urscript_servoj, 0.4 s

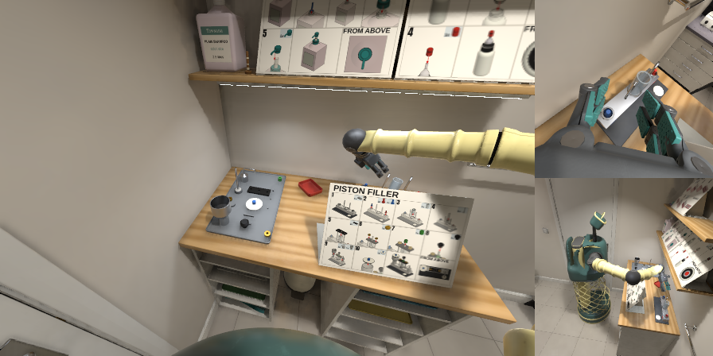R joints 118 50 55 102 63 96 118, 808 -465 195, 24 -69 -68, -94 -33 0, 57. Torso joints 629. Base. Camera 137 2 641, 79 2 -61, 3 -100 0
servoj([2.0606, 0.8773, 0.9514, 1.7793, 1.0975, 1.6805, 2.0663])
rq_move(126)
set_torso([0.629])
set_base([0.000, 0.000, 0.0000])

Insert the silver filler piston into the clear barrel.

servoj([2.0460, 0.7766, 1.0053, 1.8765, 1.0744, 1.6026, 2.0200])
rq_move(146)
set_base([0.000, 0.000, -0.0005])
